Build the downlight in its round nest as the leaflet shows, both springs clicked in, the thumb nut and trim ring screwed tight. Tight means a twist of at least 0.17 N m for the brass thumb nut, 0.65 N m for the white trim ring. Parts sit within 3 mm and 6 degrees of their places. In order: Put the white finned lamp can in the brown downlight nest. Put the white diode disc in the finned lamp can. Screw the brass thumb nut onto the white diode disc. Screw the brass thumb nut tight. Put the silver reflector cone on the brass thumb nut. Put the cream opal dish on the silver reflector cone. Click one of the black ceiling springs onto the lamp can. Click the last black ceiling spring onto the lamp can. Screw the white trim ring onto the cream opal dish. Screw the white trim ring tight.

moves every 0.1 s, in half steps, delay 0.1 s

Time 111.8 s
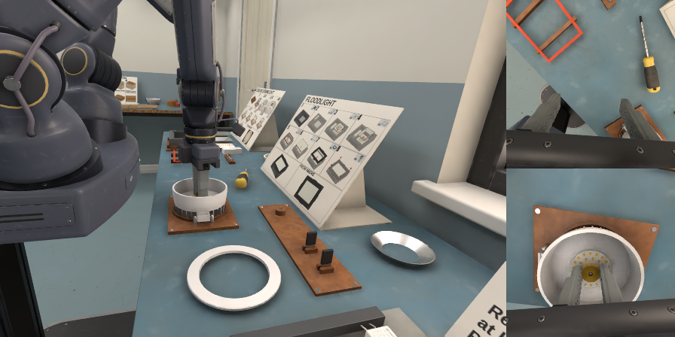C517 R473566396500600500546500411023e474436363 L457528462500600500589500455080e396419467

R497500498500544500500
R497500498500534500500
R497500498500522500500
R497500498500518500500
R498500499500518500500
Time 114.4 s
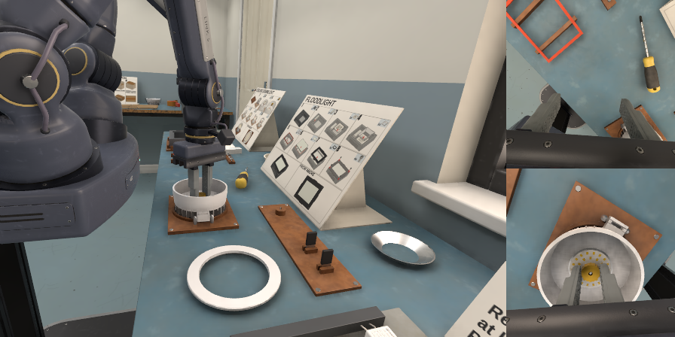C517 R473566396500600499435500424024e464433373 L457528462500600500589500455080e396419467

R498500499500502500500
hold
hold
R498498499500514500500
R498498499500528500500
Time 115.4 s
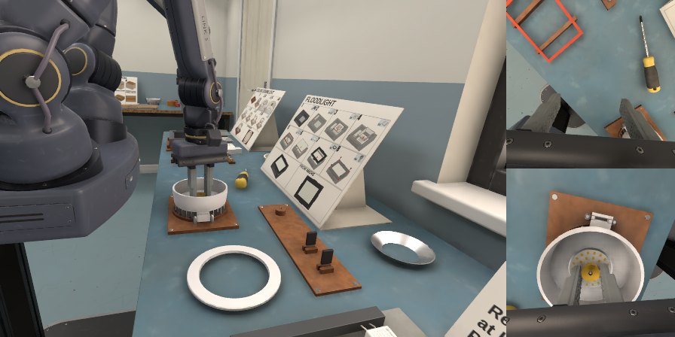C517 R473566396500600499414500448024e462432375 L457528462500600500589500455080e396419467

R498498499500510500500
hold
hold
R498500499500502500515
R498500499500502500512
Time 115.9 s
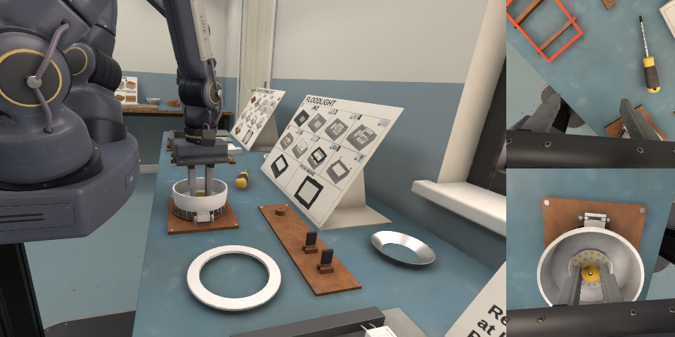C517 R473566396500600499410500456024e462432376 L457528462500600500589500455080e396419467

hold
hold
hold
hold
hold
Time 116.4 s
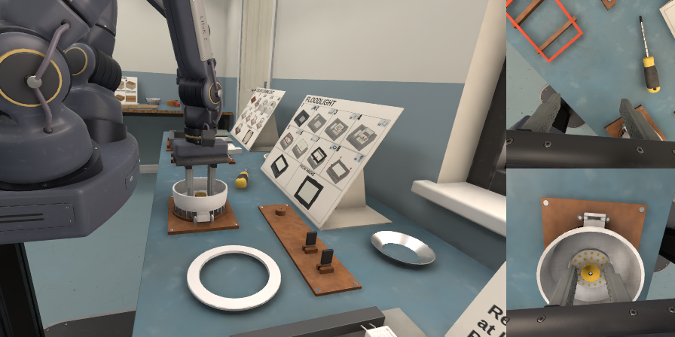C517 R473566396500600499410499457036e462432376 L457528462500600500589500455080e396419467

hold
R499476497
R502450497501500498500
R517432489503496495500
R538432479504492493496
R572460463506488487500
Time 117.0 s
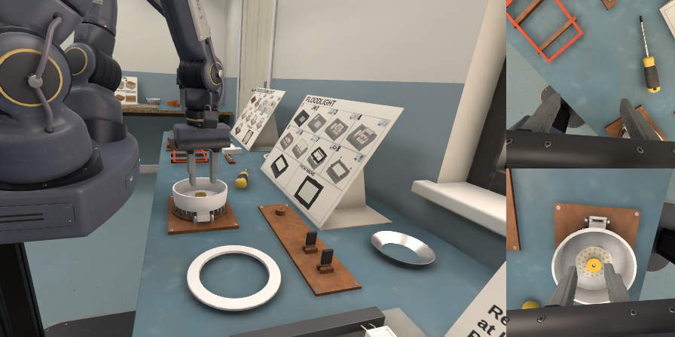C517 R476555395502600501411502455036e457427367 L457528462500600500589500455080e396419467

R602494450510484481493
R613510445511480479500
R614512443513480477490
R614510443514480478500
R614508443516480479497
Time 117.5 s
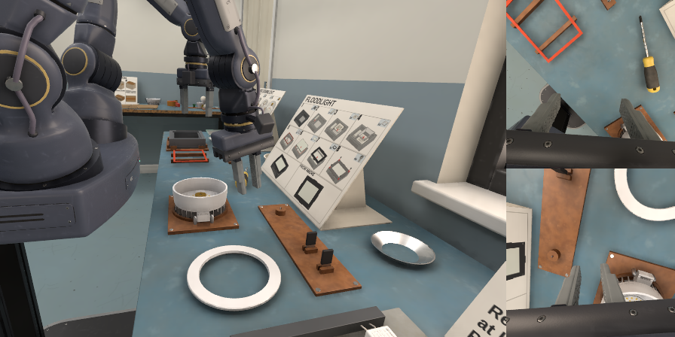C517 R504554381518598513421522443026e464427351 L457528462500600500589500455080e396419467

R618510441516480479500
R614512443516480479497e549556393
R613512445518480480500e542566389
R610510445519480482497e535580382
R610510445519478482500
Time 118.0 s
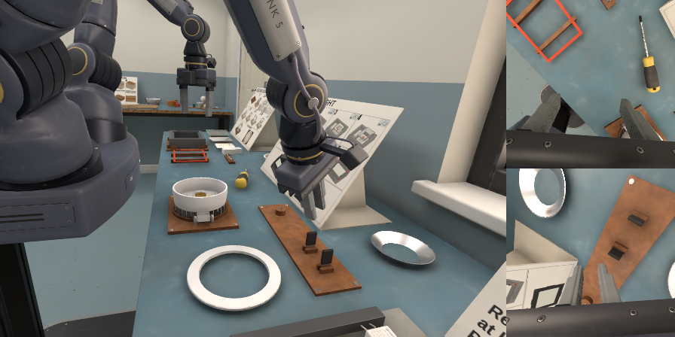C517 R536557366531590532439544434017e477440323 L457528462500600500589500455080e396419467

R609508447520480484497
R603506448520482484500
R597506451519482486500
R564516472513488492500
R534524491508494496500
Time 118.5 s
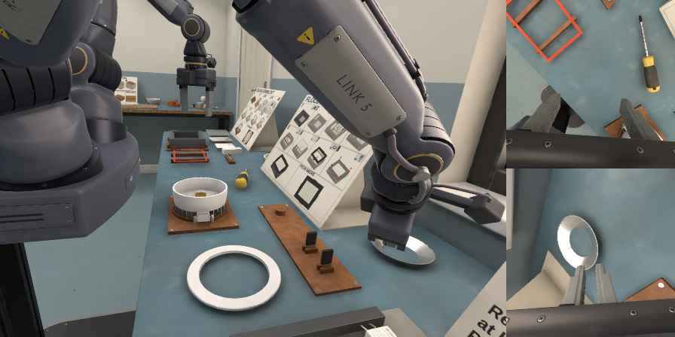C517 R563560352534578552458562434014e483468296 L457528462500600500589500455080e396419467

R513520506
R503512507
hold
hold
hold
R499500502
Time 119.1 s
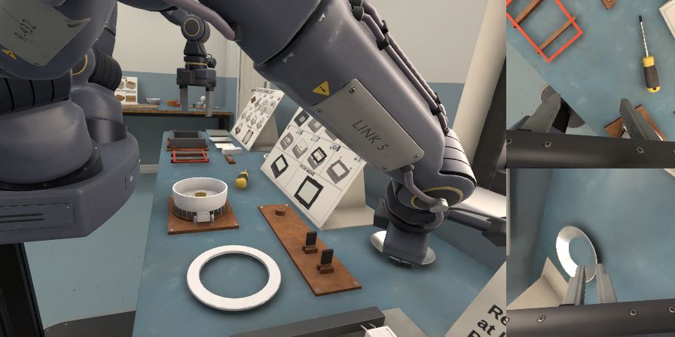C517 R566564352534577554460564435014e485477295 L457528462500600500589500455080e396419467

R499502502
R501514506
R504526512
R505528515
R504524512
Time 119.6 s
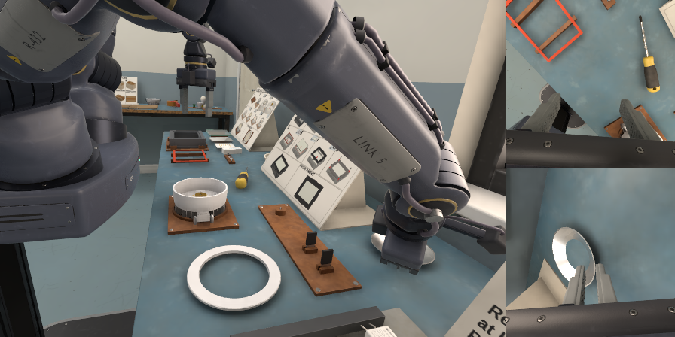C517 R567568354534577555459564435014e487479296 L457528462500600500589500455080e396419467

R505516511
R505512511
R503506507
hold
hold
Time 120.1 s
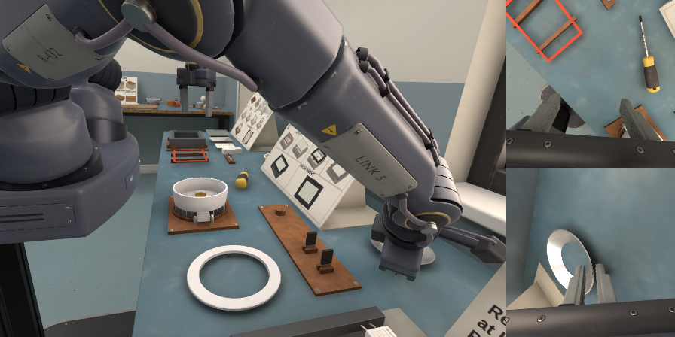C517 R569572356534577554460564435014e489483298 L457528462500600500589500455080e396419467

R497498501498500499486
hold
hold
hold
hold
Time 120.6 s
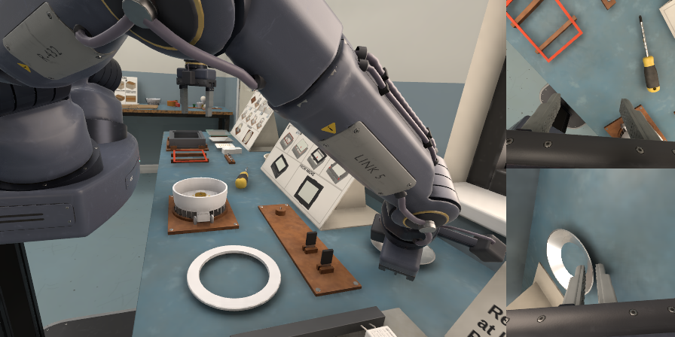C517 R569572356535577554460564435010e489483298 L457528462500600500589500455080e396419467

hold
R497500501500500500500
hold
hold
R497482501
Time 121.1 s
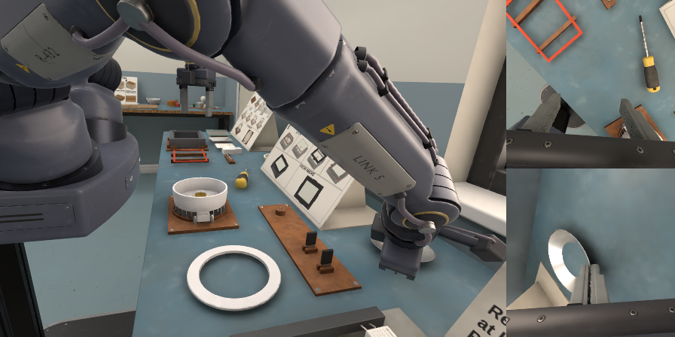C517 R569572357535576555460565435002e489483297 L457528462500600500589500455080e396419467

R497458501
R496434499
R489420498499498502500
R459428490499490502500
R423446478497480501500
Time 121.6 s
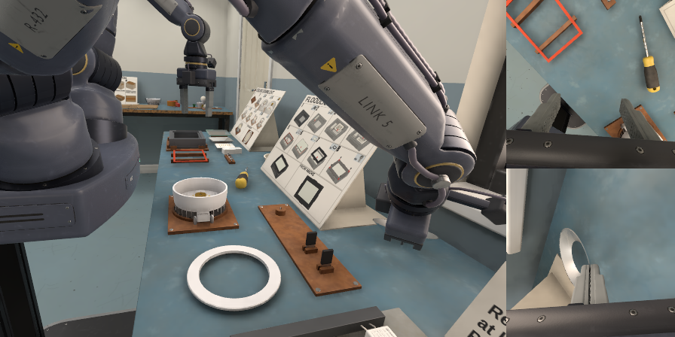C517 R567557356534576555461565434000e486474298 L457528462500600500589500455080e396419467

R396466472497472501500e437466449
R384480476499468502500
R378486489499466502500
R375486509500462500500
R379486531499460502500
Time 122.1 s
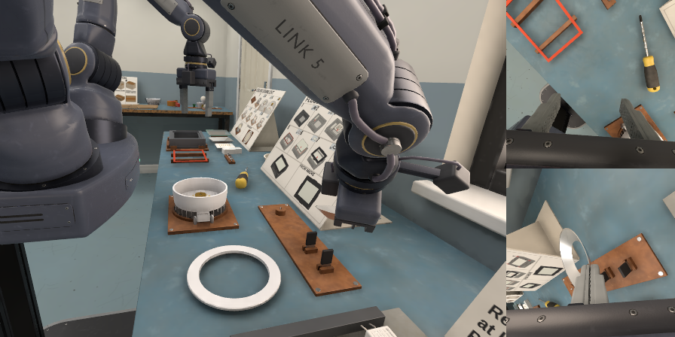C517 R538550351517578560480563425000e470463287 L457527462500600500589500455080e396419467

R383486550497462501500
R388486565497460501500
R395486572499460502500
R400484573499462502500e503484517
R399482570498464499500e507482519
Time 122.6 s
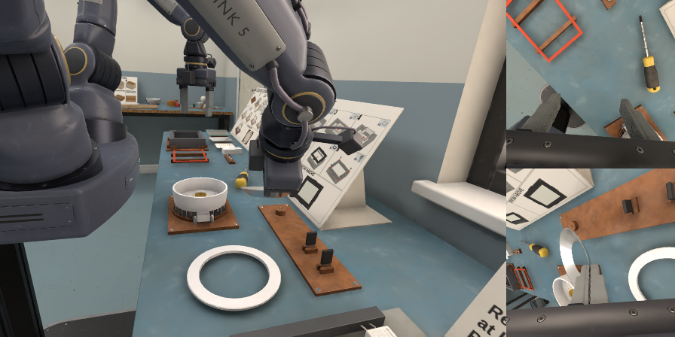C517 R508547366495579561508561421000e464454288 L457528462500600500589500455080e396419467

R393482571498462499500e512480525
R397486569497462501500e520482532
R407492561497466501500e524490533
R421496551500472500500
R450512532500482500500
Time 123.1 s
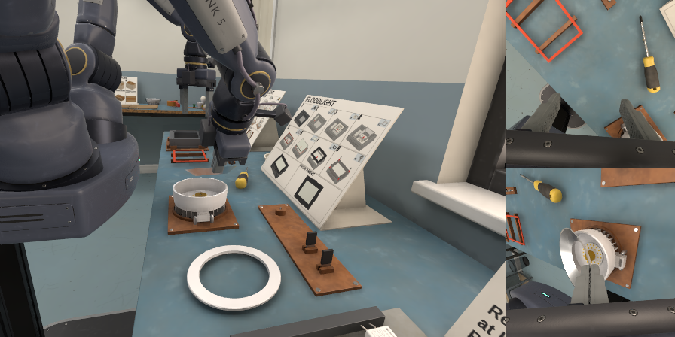C517 R481543384476581554534559427000e468450295 L457528462500600500589500455080e396419467

R483528511
R496524502
R498512499
R498506499
R500502500
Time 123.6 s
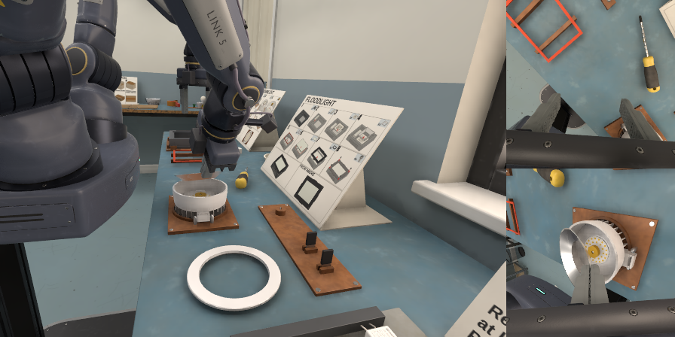C517 R477548387473581553537559429000e473452298 L457528462500600500589500455080e396419467

hold
hold
R498510499
R501520498
R501524498
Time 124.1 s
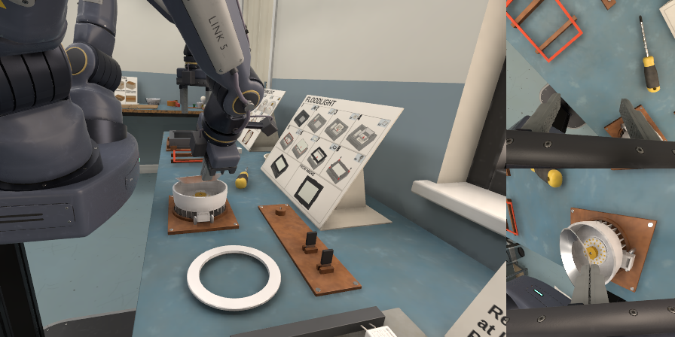C517 R478550387473581553538559429000e474453298 L457528462500600500589500455080e396419467

R498524499
R497522501
R497518501
R497514501
R497512501
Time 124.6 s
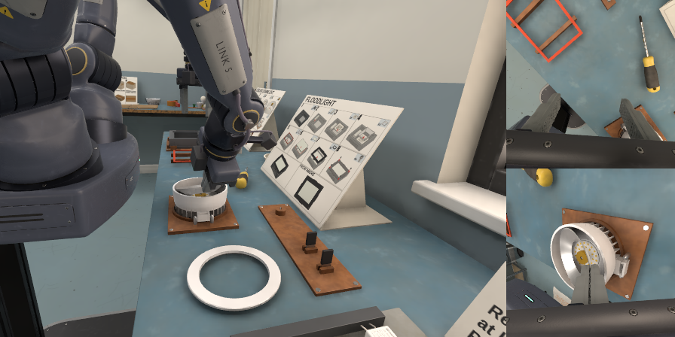C517 R478556387473581553538559429000e478457299 L457528462500600500589500455080e396419467

hold
R497502501
hold
hold
R497500501500500500514
R497500501500500500508
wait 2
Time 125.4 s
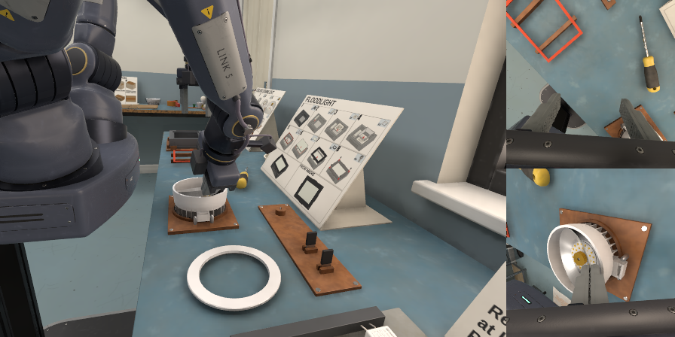C517 R478558387473581553537559429000e479458299 L457528462500600500589500455080e396419467

hold
hold
R500496500
R501490496
R503486492
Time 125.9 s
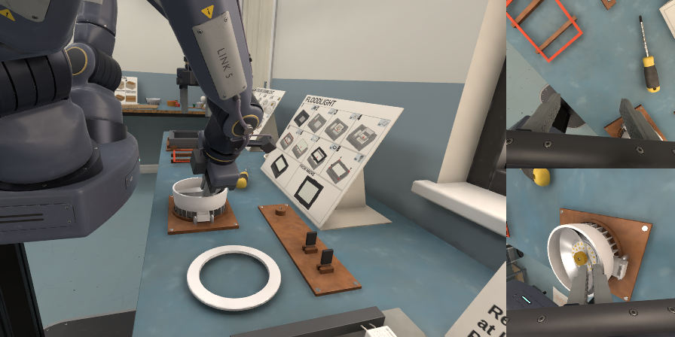C517 R478557387473581553537559429007e479458299 L457528462500600500589500455080e396419467

R503486492
R505482489
R505476484
R504478486
hold
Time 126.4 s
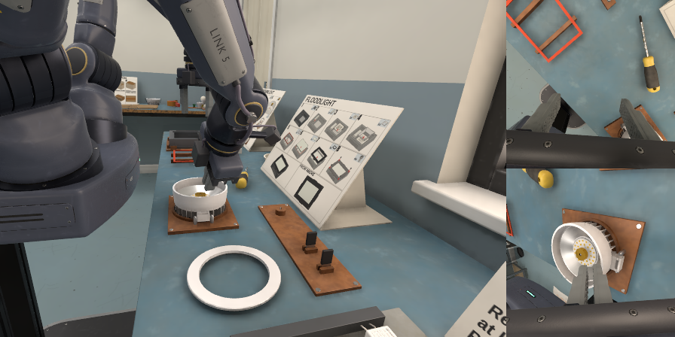C517 R479552383473581553537559429007e475455297 L457528462500600500589500455080e396419467

hold
hold
hold
R500484488497500498500 L512506515500508500500
R506470473492500495500 L529516533500518500503
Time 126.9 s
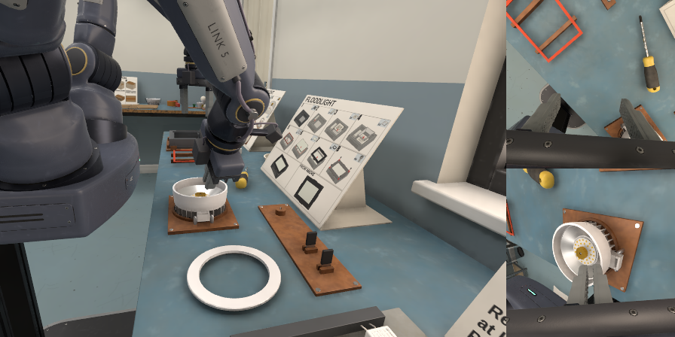C517 R480552383473581553538559429007e473455296 L457528462500600500589500454080e396419467

R516462443482500491500 L549526553500528500500
R523460417473500487500e428434508 L564534571500536500496
R528458403469500485500e418430516 L572538580500540500500
R529456394466500483500e414430529 L575540583501544498492
R530454393464500481500 L577540584501544498500
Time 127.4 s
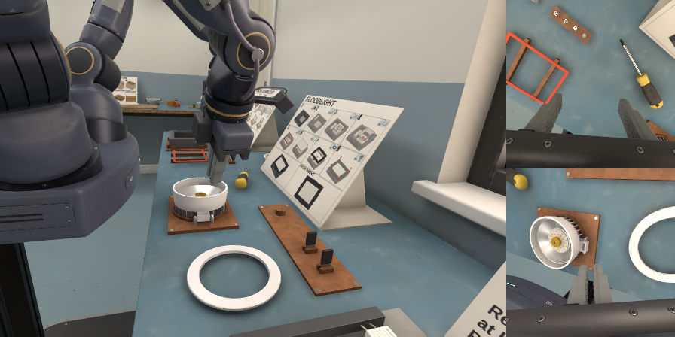C517 R486541363483593534543538418007e457439298 L474536480499600500571500429074e415423469

R530454393464500481500 L580540582499544497500
R529456402467500485500 L583538574499544497500
R526460409470500487500 L586538569501544498500
R519468431478498490500 L595540563501546498500
R511478454486500493500 L602542555501546498503
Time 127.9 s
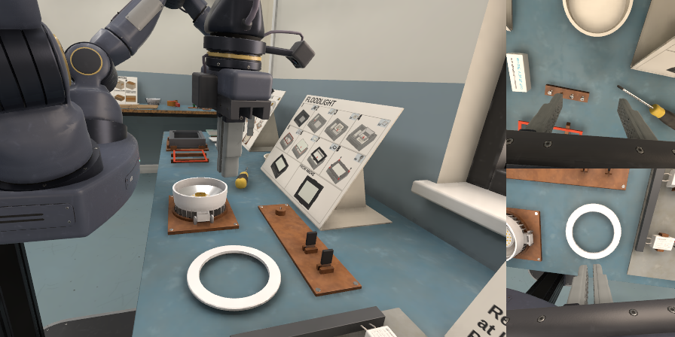C517 R494529337498600505546505411007e438425309 L497548500500600499535500406074e436439480

R504490476493500496500 L607540549501544498500
L604538542501542498500
L598540536501540498495
L581542529501534498500
L547542516501520498500
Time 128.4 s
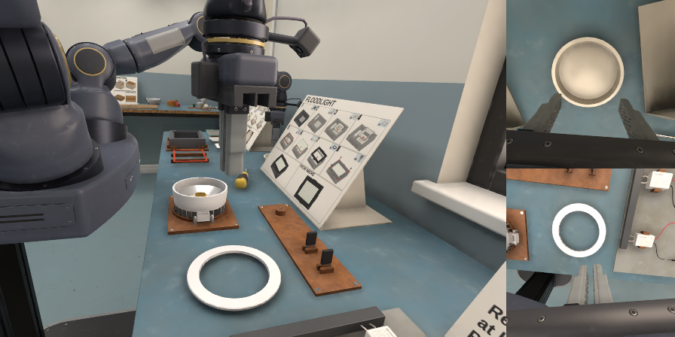C517 R495528332500600501546500411007e434423312 L524559512499600499496499400077e456467487

L516538505501506498505
L503524499
L499514497
hold
L498500499
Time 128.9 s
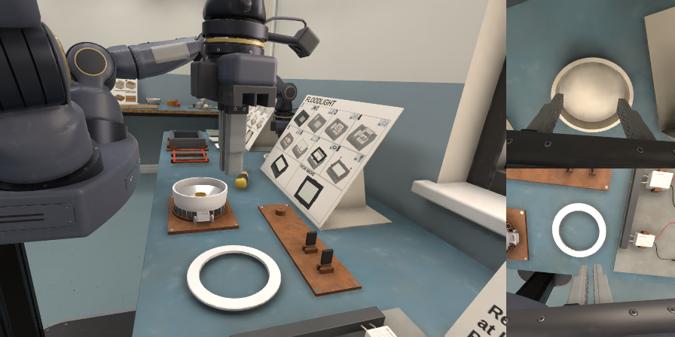C517 R495528332500600501546500411007e434423312 L528567514500600500491500400072e461479487

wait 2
L498508496
L496518495
L495522497
L497520498
L497518498
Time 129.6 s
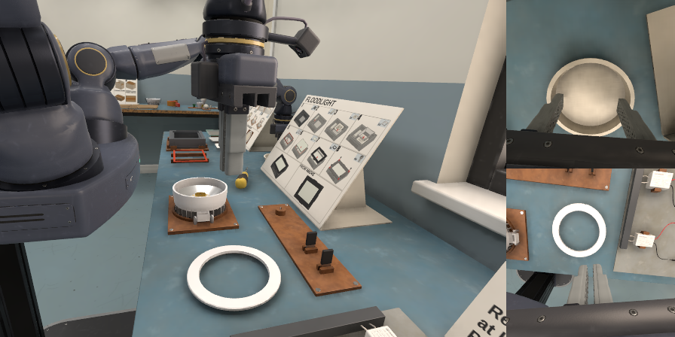C517 R495528332500600501546500411007e434423312 L528571513500600500491500400072e461480487

L498512499500500500522
L498508499
L497504501
L497500501
hold
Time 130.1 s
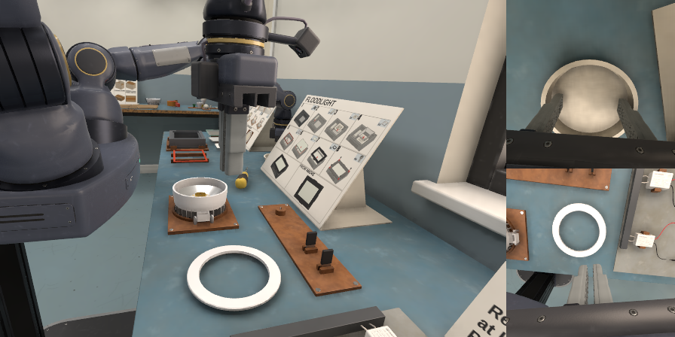C517 R495528332500600501546500411007e434423312 L528574513500600500491500400080e462483487

hold
hold
L498474499
L497448498
R498498499 L491426496
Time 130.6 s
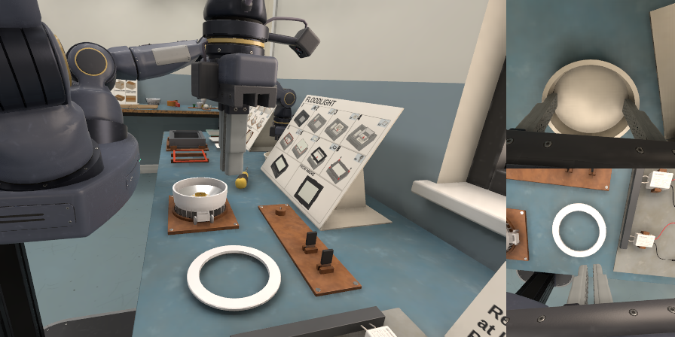C517 R495528332500600501546500411007e434423312 L528571513500600500491500400088e461481487

L479420491
L451438480
L419470466500500500500
L399484457
L386488451
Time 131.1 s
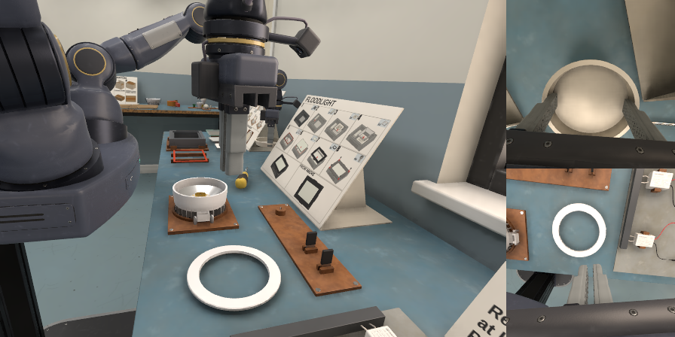C517 R495528332500600501546501411007e434423312 L515556508500600500491500400088e452461486

L384492443
L387496431
L403496418
L418496403
L434496390
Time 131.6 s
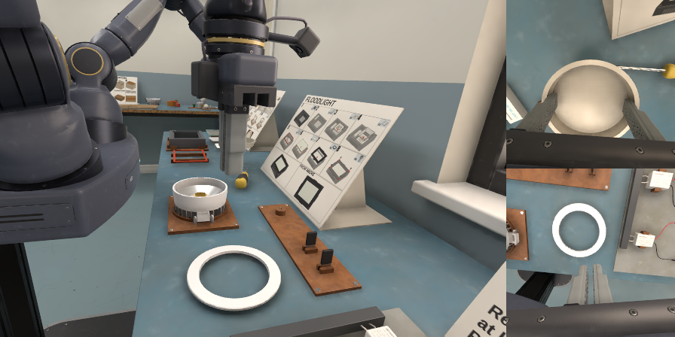C517 R495527332500600501546500411007e434423312 L487555489501600500491500400088e435439482

L453496378
L471496373
L482494371
L487494370
L490494374
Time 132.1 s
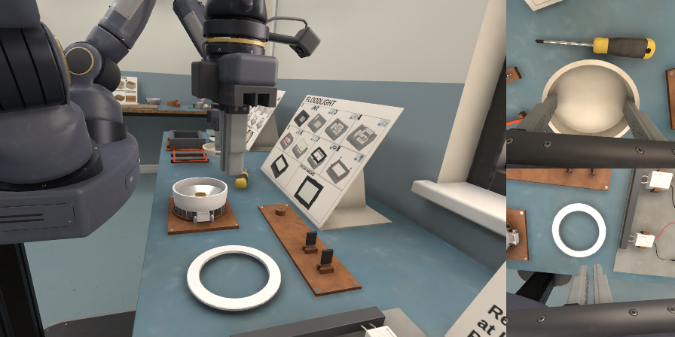C517 R495528332500600501546500411007e435423311 L477554456500600500491500400088e434431467

L489494371
L490496374
L489496371
L488494373
L489494375
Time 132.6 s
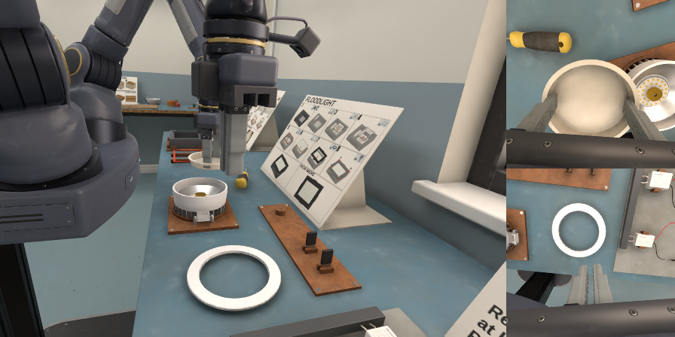C517 R495528332500600501546500411007e435423312 L475553421500600500491500400088e438429447

L490494381
L491504408
L494516443
L496520476
L499516494
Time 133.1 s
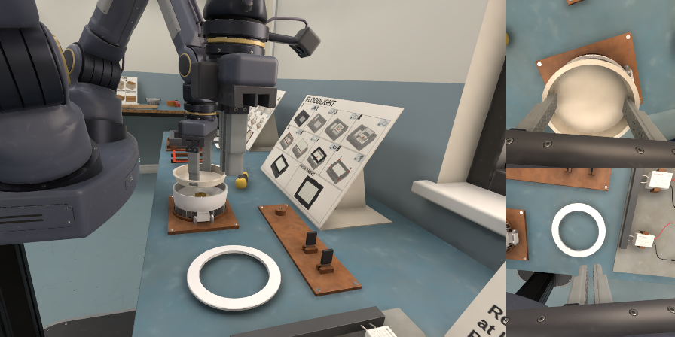C517 R495528332500600501546501411007e435423312 L473555396500600500491500400088e441431429

hold
L499502502
hold
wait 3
L496508502
L496516502
